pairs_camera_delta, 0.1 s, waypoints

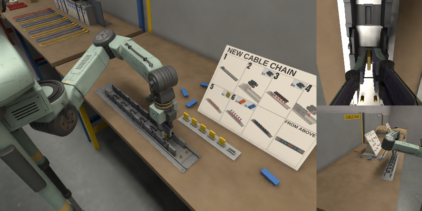R 24 102 772, 4 74 67, 75 -47 47, 11. Base. Camera 643, -4 -74 -67

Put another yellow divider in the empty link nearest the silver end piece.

position x=+16 y=-18 z=-20 rotation rx=-0.2 ry=-0.1 rz=+0.4 | base forward=+0 left=+1 turn_left=+0.0
